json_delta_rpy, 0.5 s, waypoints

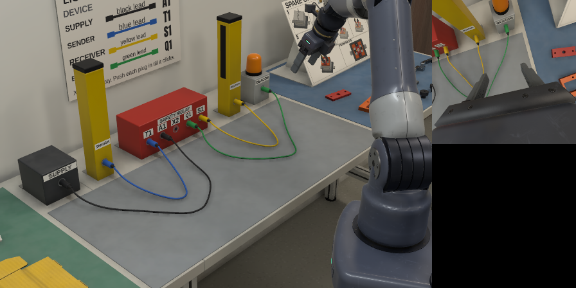R 331 -534 989, 40 -23 -89, -49 -87 0, 73. Base. Camera 147 1142 1660, 23 -84 -49, -97 -25 -1

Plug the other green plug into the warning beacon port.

{"arm": {"position": {"x": -51.8, "y": 75.6, "z": 31.8}, "rotation": {"roll": 0.1, "pitch": 0.1, "yaw": 0.0}, "grip": 0.91}}
